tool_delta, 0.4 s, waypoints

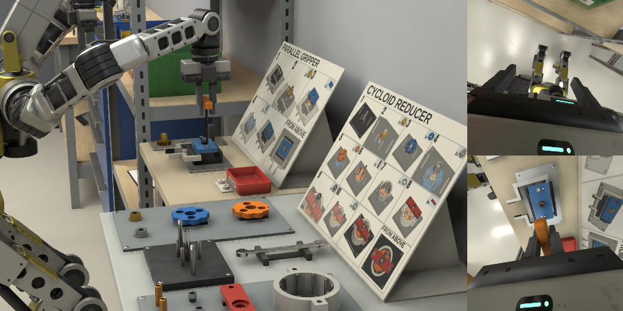R -69 443 1820, 0 100 0, 97 0 25, 17. L -422 361 2205, 0 100 0, 38 0 -92, 110. Base. Camera 584, 0 29 96, 100 1 0

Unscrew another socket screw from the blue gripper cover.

R500500503500500500483 L500500500 B500500500
